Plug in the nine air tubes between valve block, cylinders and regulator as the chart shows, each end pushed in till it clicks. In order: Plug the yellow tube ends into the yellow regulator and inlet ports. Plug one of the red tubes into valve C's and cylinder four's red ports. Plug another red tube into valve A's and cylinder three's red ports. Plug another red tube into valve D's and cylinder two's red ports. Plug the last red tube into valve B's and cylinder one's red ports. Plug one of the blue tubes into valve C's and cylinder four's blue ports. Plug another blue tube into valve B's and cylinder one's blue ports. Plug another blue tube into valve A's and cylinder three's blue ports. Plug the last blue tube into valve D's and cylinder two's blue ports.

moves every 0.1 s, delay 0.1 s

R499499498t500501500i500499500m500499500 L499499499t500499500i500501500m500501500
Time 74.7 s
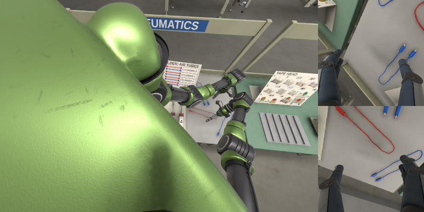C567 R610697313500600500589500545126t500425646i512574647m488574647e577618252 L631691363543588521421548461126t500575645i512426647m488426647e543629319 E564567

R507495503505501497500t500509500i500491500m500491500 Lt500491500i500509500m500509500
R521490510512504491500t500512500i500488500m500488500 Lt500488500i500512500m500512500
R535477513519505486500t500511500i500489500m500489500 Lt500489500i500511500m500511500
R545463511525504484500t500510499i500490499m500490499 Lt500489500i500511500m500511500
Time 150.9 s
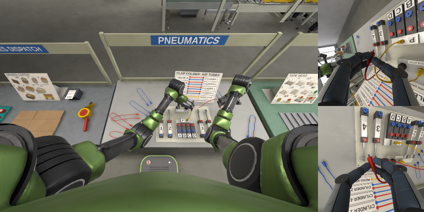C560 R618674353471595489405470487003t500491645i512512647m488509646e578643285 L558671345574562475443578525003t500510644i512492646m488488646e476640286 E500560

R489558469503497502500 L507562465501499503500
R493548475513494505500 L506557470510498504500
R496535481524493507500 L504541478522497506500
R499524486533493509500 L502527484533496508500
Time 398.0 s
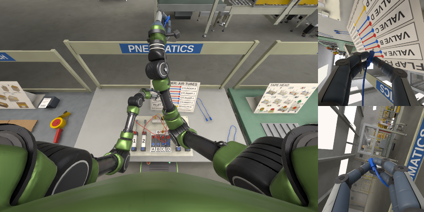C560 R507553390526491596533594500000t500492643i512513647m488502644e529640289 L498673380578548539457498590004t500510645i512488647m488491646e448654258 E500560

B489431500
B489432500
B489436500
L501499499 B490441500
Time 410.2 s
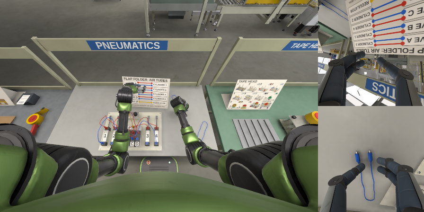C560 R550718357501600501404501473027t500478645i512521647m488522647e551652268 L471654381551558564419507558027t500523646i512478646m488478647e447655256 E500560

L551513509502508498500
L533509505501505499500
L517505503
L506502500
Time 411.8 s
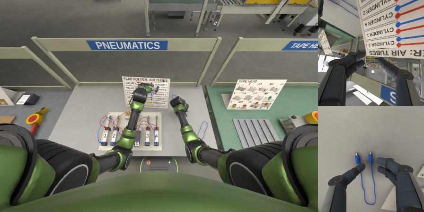C560 R550719357501600500404501473027t500478645i512521647m488522647e551652269 L492660386558555560426506567027t500523646i512478646m488478647e450654261 E500560

hold
R500509499500501501500
R500519498
R500525498
R500523499501500501500
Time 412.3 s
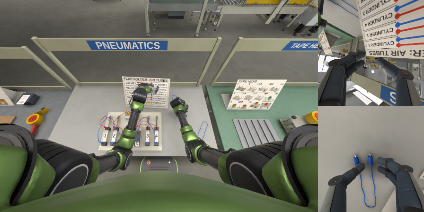C560 R550723357500600499404500474027t500478645i512521647m488522647e551652269 L492660386558555560426506567027t500523646i512478646m488478647e450654261 E500560

R500517499
R500512499t500504500i500496500m500496500
R500506499i500495500m500495500
Rt500505500i500495500
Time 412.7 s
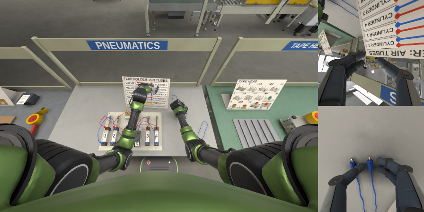C560 R550729357500600500404500474024t500479645i512520647m488520647e551652270 L492660386558555560426506567027t500523646i512478646m488478647e450654261 E500560

R500501499t500504500i500495500m500495500
Rt500504500i500495500m500495500
Rt500504500i500495500m500495500
Rt500504500i500495500m500495500
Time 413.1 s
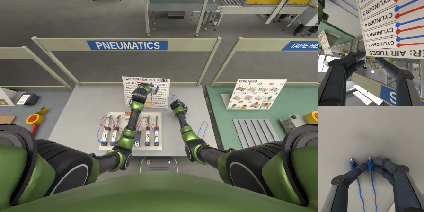C560 R551729357500600500404500474014t500484645i512514647m488514647e551652270 L492660386558555560426506567027t500523646i512478646m488478647e450654261 E500560

Rt500504500i500495500m500495500
Rt500502499i500498499m500498499
Rt500508496i500494497m500494497
Rt500515493i500489495m500489495
Rt500517493i500488495m500488495
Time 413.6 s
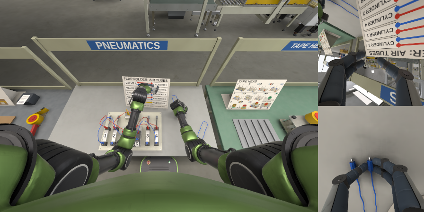C560 R551729357500600500404500474009t500486645i512512646m488512646e551652270 L492660386558555560426506567027t500523646i512478646m488478647e450654261 E500560

R500498499t500515493
R501485498
R502469498503499499500t500514494i500488495m500488495
R504448495509495495500
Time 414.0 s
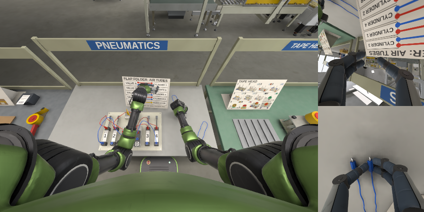C560 R551727357500600501404500474008t500487644i512512646m488512646e551652270 L492660386558555560426506567027t500523646i512478646m488478647e450654261 E500560

R506434491516491490500
R508424487519487484500
R511420485519485479500
R512419485517485475500
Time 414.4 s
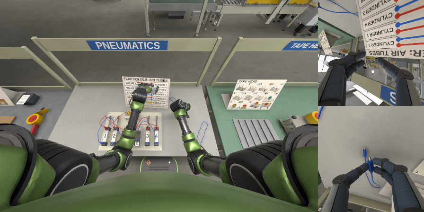C560 R553704355511598519408517464008t500487644i512512646m488512646e553654257 L492660385558555560426506567027t500523646i512478646m488478647e450654261 E500560

R513420486514486472500
R513421486512489469500
R514421486511491467500
R513421486511494466500 L500499499
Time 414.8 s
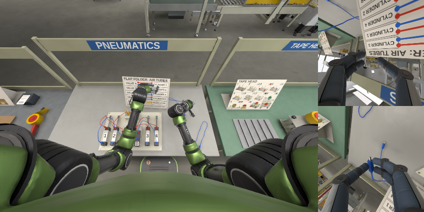C560 R558676351537584538426552457008t500487644i512512646m488512646e557655244 L492660386558555560426506567027t500523646i512478646m488478647e450654261 E500560

R513420486510497467500
R511420487510501468500
R510421489510504471500 L502500497500501500500
R508425491510506475500 L510507492500502500500
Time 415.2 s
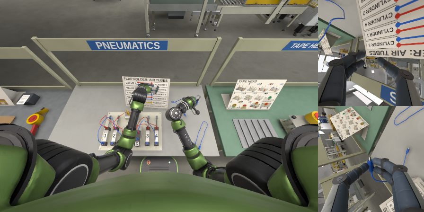C560 R563648347564559549454580463008t500487644i512512646m488512646e559655240 L492660386558555560426506567027t500523646i512478646m488478647e450654261 E500560

R507432493510507480500 L521514484499504501500
R505442495510507485500 L535524475498505502500
R503452496509507490500 L544529468498506503500
R502459496508505494500 L551534463499507503500
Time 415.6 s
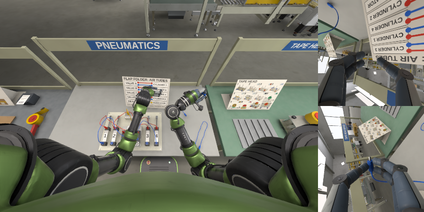C560 R566625344579538548471593476008t500487644i512512646m488512646e557655244 L500665380560557556429506570027t500523646i512478646m488478647e450654258 E500560

R502461497507504498500 L553536461499508503500
R501461498505502499500 L554536461500509504500
R501460498 L554537461500510504500
R500457499 L554537461500510504500
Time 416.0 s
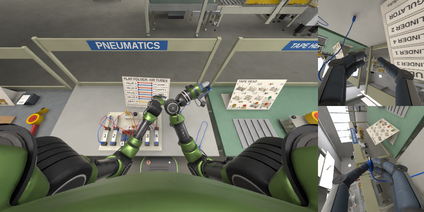C560 R567611344582532547473595484008t500487644i512512646m488512646e553655250 L519678367562560550435504576027t500523646i512478646m488478647e450655253 E500560

R500457498 L554537463500510504500
R500467498 L553536466500510504500
L550535471499510505500
L541530481499508504500
